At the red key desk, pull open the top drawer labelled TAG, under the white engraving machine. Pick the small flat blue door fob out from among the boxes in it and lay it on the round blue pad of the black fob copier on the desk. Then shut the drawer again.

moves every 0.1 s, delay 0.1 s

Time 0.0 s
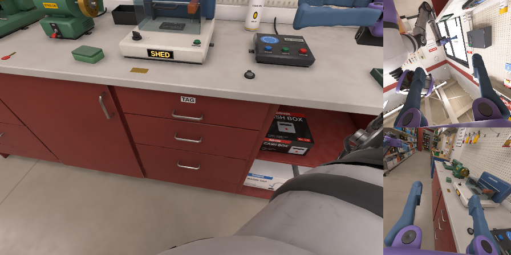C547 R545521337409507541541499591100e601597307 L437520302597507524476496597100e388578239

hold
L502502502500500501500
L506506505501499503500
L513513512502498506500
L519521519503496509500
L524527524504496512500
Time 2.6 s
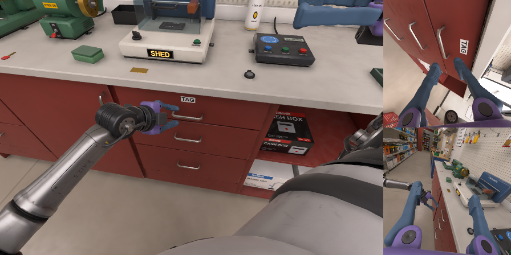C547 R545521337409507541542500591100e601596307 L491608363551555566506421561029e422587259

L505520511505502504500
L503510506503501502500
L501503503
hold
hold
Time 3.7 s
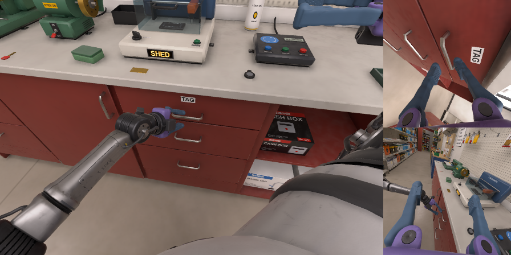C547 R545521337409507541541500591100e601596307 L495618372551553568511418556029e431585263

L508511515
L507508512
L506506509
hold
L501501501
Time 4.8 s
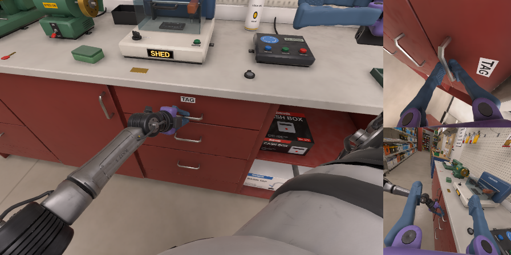C547 R545521337409507541541500591100e601596307 L498622378551553568510418556008e440582267

hold
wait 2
L499500495
L498500488
L496500477
L494500467
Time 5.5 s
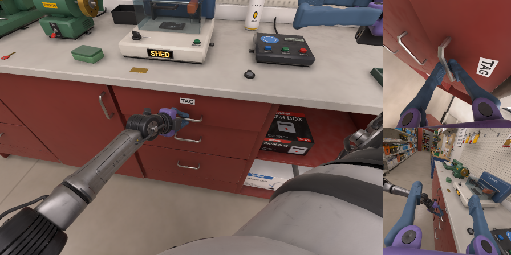C547 R545521337409507541541500591100e601596307 L497622373550553568510418556008e434586264

L492501457e469526469
L491501451e471528463
L490501448e473525461
L490501448e475521461
L490501448e478518460
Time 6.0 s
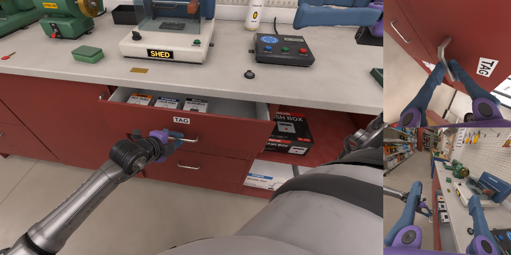C547 R545521337409507541541500591100e601597307 L492622346550553568510418556008e418600244

L490501448
L490501448
L490501449
L490501449
L490501450
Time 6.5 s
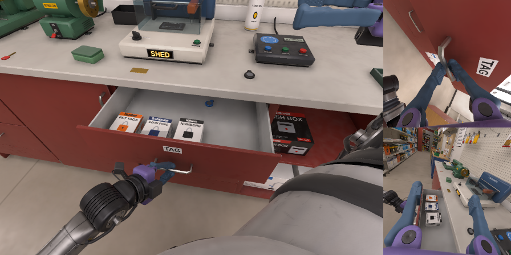C547 R545521337409507541541500591100e601597307 L487623317550553568510418556008e408607220

L491501455
L493501464
L495501475
L497501485
L498501493
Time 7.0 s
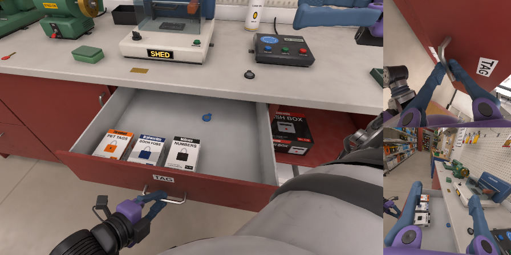C547 R545521337409507541541500591100e601597307 L484623300551553568510418556008e403607204

hold
hold
L499501498499502500500
L499501496499503498500
L499501493499506496500
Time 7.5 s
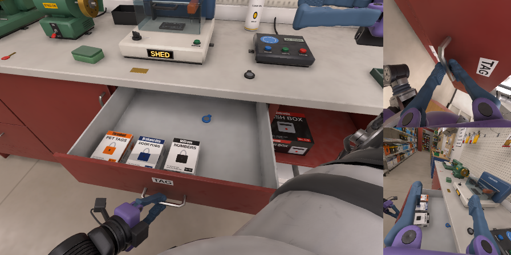C547 R545521337409507541541500591100e601597307 L484623299553553567510418556008e401606203

L499501490499509495500
L499500486499511493500
L499500484498512492500
L500499485498512492500
L500499488499510494500
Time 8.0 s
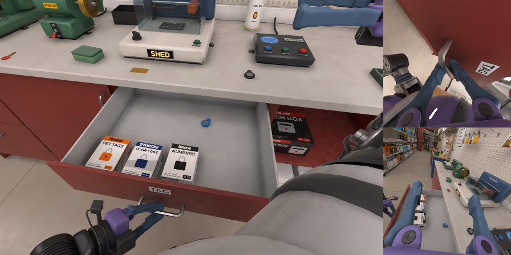C547 R545521337409507541541500591100e601597307 L483623292572546553511418556008e388593206

L500498492499506496500
L500498495499503498500
L500498498500502499500
L500498498500501499500
hold
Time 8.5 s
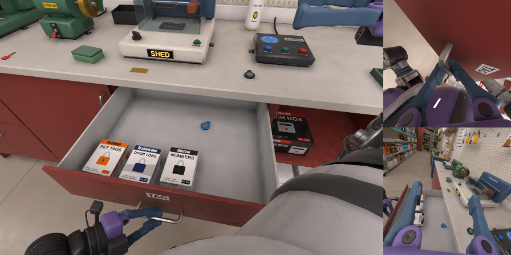C547 R545521337409507541541500591100e601596307 L483623290576543548511418556008e384589208

hold
L500500500500500500500
hold
hold
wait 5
R497495500499498499500 L500500500500500500514
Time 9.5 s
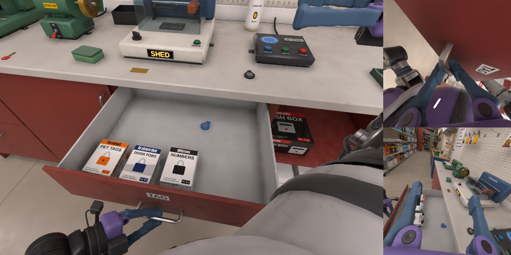C547 R545521337409507541541500591100e601597307 L483623290577543548511418556008e384589208

R491488501497496499500 L500500500500500500512
R482479503495492498500
R474472505493488498500
R465470508491486499500
R458473511490486502500
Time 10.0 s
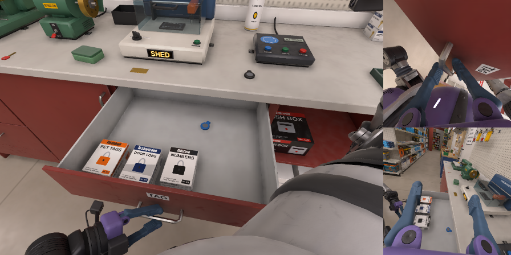C547 R533509340404514524525509596100e611577317 L483623290577543548511418556020e384589208

R454482515490487505500
R452491518490489507500
R452500519490491510500
R452508519490494512500
R454516519490497513500e499489506
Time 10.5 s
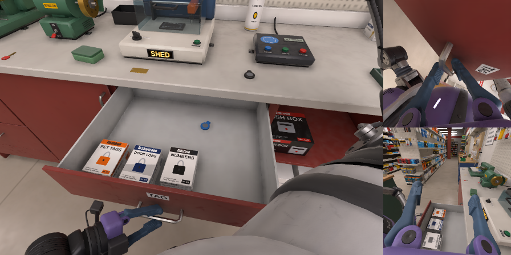C547 R507506349400503502503530595100e615559324 L483623290577543548511418556020e384589208

R457521519490499513497e493499509
R460527517490502513500
R461531515490503513494
R463535512489505512500
R465539510488507511496
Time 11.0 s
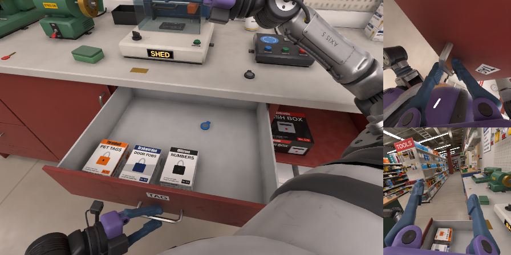C547 R485521359402481507497548588094e607566329 L483623290577543548511418557020e384589208

R472540506489508508500
R478539503490508506500
R484540501490510503496e500481509
R490546502489513500500
R496550502490514495496
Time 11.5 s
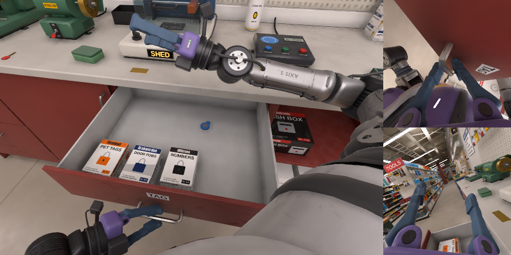C547 R474544361408476530508565576086e604563333 L483623290577543548511418556020e384589208

R502549500491514492500
R507545500492514490496
R510541500493514488500
R513538500494513487496
R515536501495512486500
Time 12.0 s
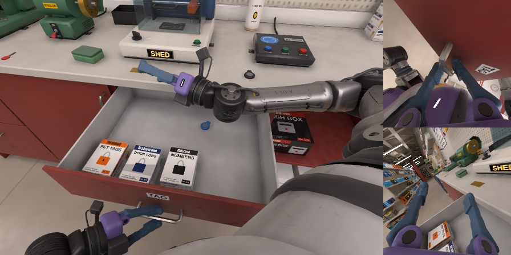C547 R477566361415496553536570562075e604562333 L483623290577543548511418556020e384589208

R516534502495511486497
R517532502496511486500
R518531502496511485496
R519531503496511485500
R520530504497511485496
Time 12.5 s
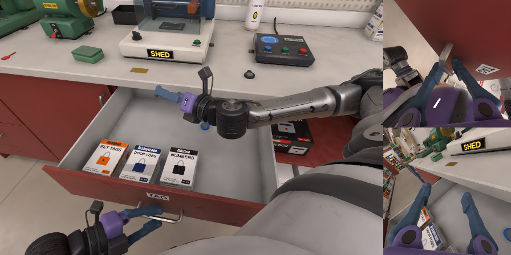C547 R488586362433525570568559544067e604562333 L483623290577543548511418556020e384589208

R520529505498511484500
R520529505498511484496
R521528505498511484500
R521528506498510484497e492505504
R521528506498510484500
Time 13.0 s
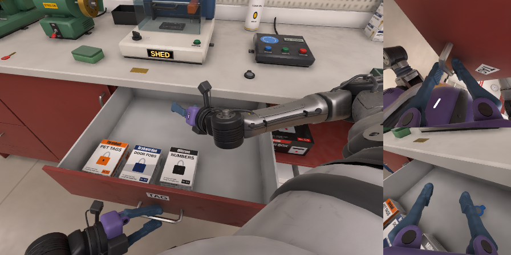C547 R499602365458544580589536527056e601566334 L483623290577543548511418556020e384589208

R522527507498510484500
R522527507499510484500
R520525507499509485500
R517521506499508487500
R515517505499506489500
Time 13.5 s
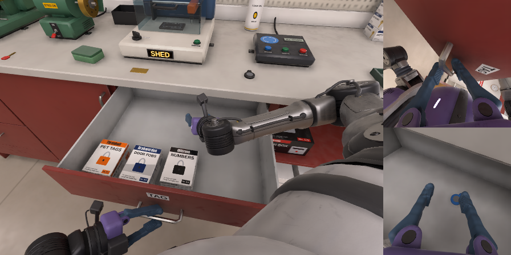C547 R511616369487554583599510510056e596571335 L483623290577543548511418557020e384589208

R512514504500505491500
R508510503500504494500
R504505501
hold
hold
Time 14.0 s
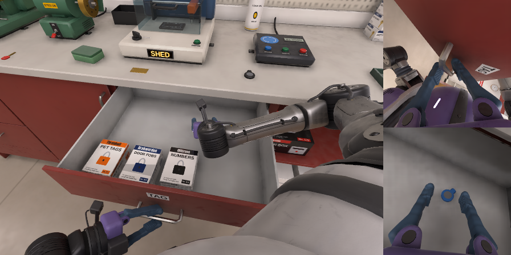C547 R515620370496555583600500504056e594572335 L483623290577543548511418556020e384589208

hold
R501502504
R503504508
R504507511
R504510511
R503512508
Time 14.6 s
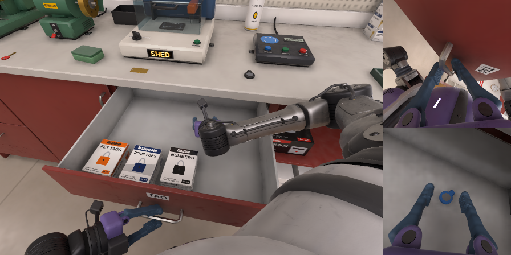C547 R515622373496555583600501504056e595572335 L483623290577543548511418556020e384589208

R502511503
R500509500
R500508499
hold
hold
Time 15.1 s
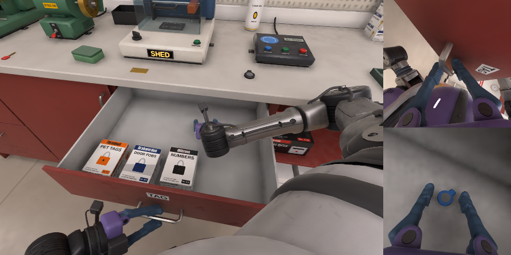C547 R517628375496555583600500504056e595573334 L483623290577543548511418556020e384589208

hold
R500500500500500499460
R500500500500500499460
R500500500500500500460
hold
R500500500500500500461
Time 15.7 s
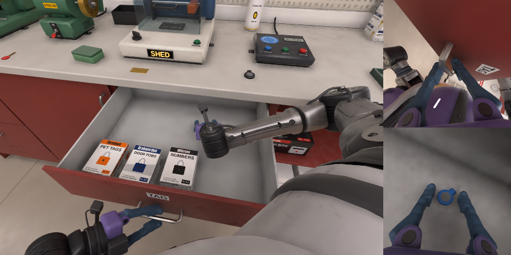C547 R516628375497555583600500504040e595573334 L483623290577543548511418556020e384589208

hold
hold
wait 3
R498495497499500500500
R496488493497499501500
R493477487495499501500
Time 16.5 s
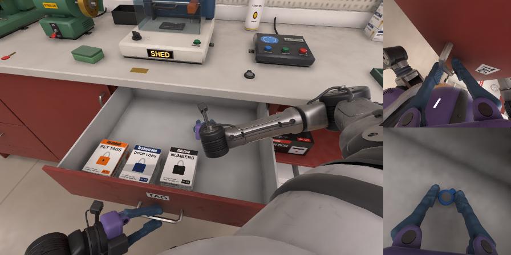C547 R516625373496557582600501505034e595572335 L483623290577543548511418557020e384589208

R490467481493498501500
R489459478492498500500
R490455479493499501500
R491452481493499501500e492486511
R493451484493499500500
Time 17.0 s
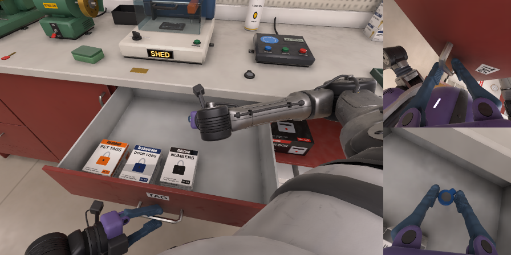C547 R510603362492567574600504508034e593567339 L483623290577543548511418556020e384589208

R498449490495499500500
R504449497496499500500
R511450507497500500500
R517454515
R523460523500501500500
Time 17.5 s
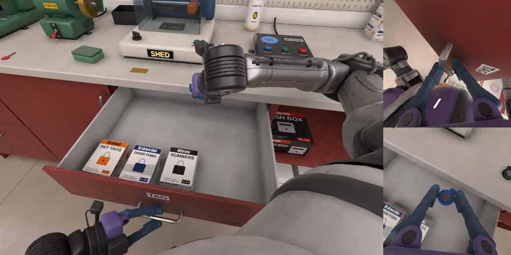C547 R514576362491572569600504509034e595555342 L483623290577543548511418556020e384589208

R528465529501501500500
R531471533502501500500
R532476535503501500500
R533480537504502499500
R534483538504502499500
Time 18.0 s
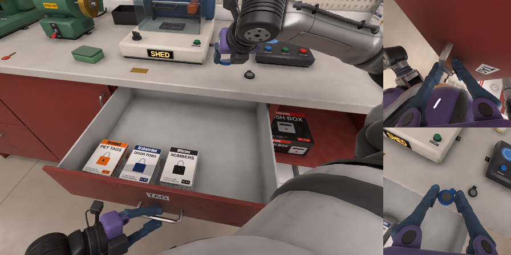C547 R529562378492570571600504507034e609545334 L483623290577543548511418556020e384589208

R534487539504501500500
R534489539503501500500
R535492540504501499500
R534495540504501499500
R534497540504501500500
